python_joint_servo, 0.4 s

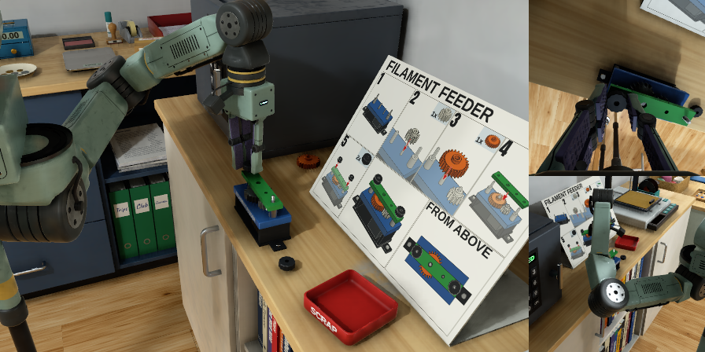R joints -70 96 56 120 65 114 100, 576 67 964, 1 -3 -100, 39 -92 3, 24. Torso joints 562. Base. Camera 343 -724 1405, 27 82 -50, 95 -31 0
arm.servo_j([-1.222, 1.684, 0.972, 2.086, 1.132, 1.989, 1.740])
arm.gripper.move(0.024)
torso.move(0.562)
base.move(0.000, 0.000, 0.000)

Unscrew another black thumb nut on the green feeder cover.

arm.servo_j([-1.263, 1.743, 1.004, 2.094, 1.111, 1.923, 1.399])
arm.gripper.move(0.000)
